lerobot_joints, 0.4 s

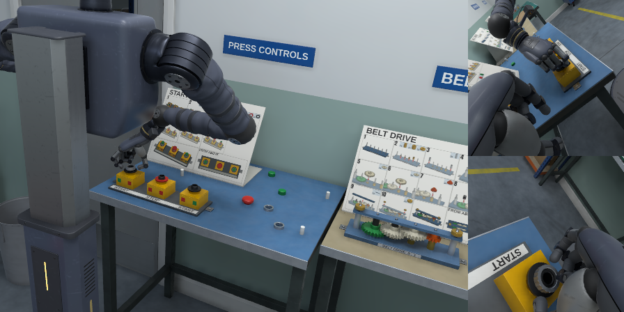R joints 48 15 -85 93 74 -57 -44, 336 96 60, 0 0 -100, -40 91 -1, 29, tips 16 16 107, 16 78 107, 6 43 74, -10 40 66, -22 40 59. L joints 32 72 -48 86 129 -81 -102, 398 359 171, -5 -25 -97, 16 95 -26, 19, tips 15 -23 125, 15 -70 125, 6 -43 74, -10 -41 66, -22 -39 59. Torso joints 790. Camera -843 -676 700, 88 30 -38, 36 -93 8
{"right_j1.pos": 47.9, "right_j2.pos": 14.9, "right_j3.pos": -85.5, "right_j4.pos": 92.8, "right_j5.pos": 73.7, "right_j6.pos": -56.7, "right_j7.pos": -44.4, "right_grip.pos": 31, "right_thumb_x.pos": 15.8, "right_thumb_y.pos": 16.0, "right_thumb_z.pos": 107.0, "right_index_x.pos": 16.3, "right_index_y.pos": 77.6, "right_index_z.pos": 107.3, "right_middle_x.pos": 6.4, "right_middle_y.pos": 43.1, "right_middle_z.pos": 73.9, "right_ring_x.pos": -9.9, "right_ring_y.pos": 39.9, "right_ring_z.pos": 66.1, "right_little_x.pos": -21.6, "right_little_y.pos": 39.5, "right_little_z.pos": 59.1, "left_j1.pos": 31.9, "left_j2.pos": 72.3, "left_j3.pos": -48.0, "left_j4.pos": 85.8, "left_j5.pos": 128.5, "left_j6.pos": -81.0, "left_j7.pos": -102.4, "left_grip.pos": 20, "left_thumb_x.pos": 14.8, "left_thumb_y.pos": -22.8, "left_thumb_z.pos": 124.9, "left_index_x.pos": 15.3, "left_index_y.pos": -70.4, "left_index_z.pos": 125.4, "left_middle_x.pos": 6.3, "left_middle_y.pos": -43.3, "left_middle_z.pos": 74.2, "left_ring_x.pos": -9.7, "left_ring_y.pos": -40.7, "left_ring_z.pos": 65.7, "left_little_x.pos": -21.6, "left_little_y.pos": -39.0, "left_little_z.pos": 59.3, "t1.pos": 789.5}

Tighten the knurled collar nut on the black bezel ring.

{"right_j1.pos": 51.8, "right_j2.pos": 7.2, "right_j3.pos": -86.7, "right_j4.pos": 80.6, "right_j5.pos": 88.9, "right_j6.pos": -70.0, "right_j7.pos": -75.7, "right_grip.pos": 31, "right_thumb_x.pos": 15.8, "right_thumb_y.pos": 15.9, "right_thumb_z.pos": 106.9, "right_index_x.pos": 16.3, "right_index_y.pos": 77.4, "right_index_z.pos": 107.3, "right_middle_x.pos": 6.5, "right_middle_y.pos": 43.1, "right_middle_z.pos": 73.6, "right_ring_x.pos": -9.9, "right_ring_y.pos": 39.9, "right_ring_z.pos": 66.2, "right_little_x.pos": -20.7, "right_little_y.pos": 38.8, "right_little_z.pos": 58.3, "left_j1.pos": 31.8, "left_j2.pos": 72.3, "left_j3.pos": -48.0, "left_j4.pos": 85.8, "left_j5.pos": 128.6, "left_j6.pos": -81.0, "left_j7.pos": -102.4, "left_grip.pos": 20, "left_thumb_x.pos": 14.9, "left_thumb_y.pos": -22.9, "left_thumb_z.pos": 125.0, "left_index_x.pos": 15.2, "left_index_y.pos": -69.8, "left_index_z.pos": 125.4, "left_middle_x.pos": 6.2, "left_middle_y.pos": -43.4, "left_middle_z.pos": 74.4, "left_ring_x.pos": -9.7, "left_ring_y.pos": -40.5, "left_ring_z.pos": 65.1, "left_little_x.pos": -21.3, "left_little_y.pos": -39.2, "left_little_z.pos": 58.6, "t1.pos": 789.5}
